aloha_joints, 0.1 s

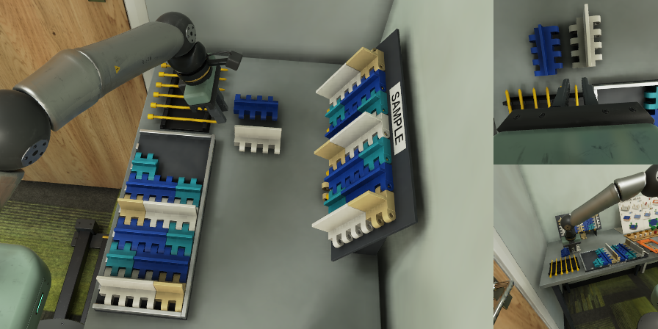R joints -43 43 23 75 -39 60 77, 450 519 878, 34 0 -94, 1 -100 0, 22. Torso joints 401. Base. Camera 570 -123 1695, -5 53 -84, 99 10 0
[-0.754, 0.750, 0.409, 1.311, -0.674, 1.041, 1.351, 0.20, 0.401, 0.000, 0.000, 0.000]

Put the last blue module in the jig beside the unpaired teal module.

[-0.788, 0.900, 0.399, 1.038, -0.678, 1.131, 1.257, 0.20, 0.401, 0.000, 0.000, 0.000]
